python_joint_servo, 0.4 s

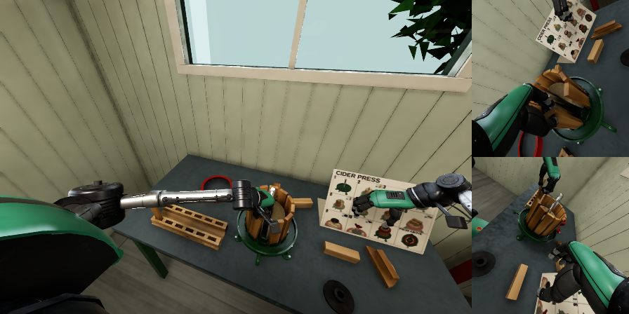R joints 55 32 -40 46 86 -84 -83, 563 -265 271, 0 0 -100, 13 99 0, 65, tips 15 6 124, 21 87 126, 4 87 126, -13 87 122, -27 89 109. L joints 44 46 -69 117 26 -67 41, 436 91 264, 7 13 -99, -89 46 -1, 9, tips 15 -34 124, 23 -58 125, 6 -57 126, -10 -43 56, -22 -42 51. Torso joints 435. Base. Camera 82 35 771, 75 32 -58, 39 -92 0
right.servo_j([0.965, 0.552, -0.691, 0.809, 1.494, -1.461, -1.456])
right.gripper.move(0.065)
right.move_thumb(0.015, 0.006, 0.124)
right.move_index(0.021, 0.087, 0.126)
right.move_middle(0.004, 0.087, 0.126)
right.move_ring(-0.013, 0.087, 0.122)
right.move_little(-0.027, 0.089, 0.109)
left.servo_j([0.771, 0.807, -1.201, 2.045, 0.461, -1.167, 0.711])
left.gripper.move(0.009)
left.move_thumb(0.015, -0.034, 0.124)
left.move_index(0.023, -0.058, 0.125)
left.move_middle(0.006, -0.057, 0.126)
left.move_ring(-0.010, -0.043, 0.056)
left.move_little(-0.022, -0.042, 0.051)
torso.move(0.435)
base.move(0.000, 0.000, 0.000)

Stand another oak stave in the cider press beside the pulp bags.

right.servo_j([0.965, 0.553, -0.691, 0.810, 1.494, -1.461, -1.455])
right.move_thumb(0.015, 0.006, 0.125)
right.move_ring(-0.013, 0.088, 0.122)
right.move_little(-0.027, 0.088, 0.109)
left.servo_j([0.766, 0.794, -1.219, 2.026, 0.414, -1.160, 0.702])
left.gripper.move(0.000)
left.move_thumb(0.017, -0.055, 0.116)
left.move_index(0.022, -0.046, 0.121)
left.move_middle(0.005, -0.047, 0.120)
left.move_little(-0.021, -0.041, 0.051)
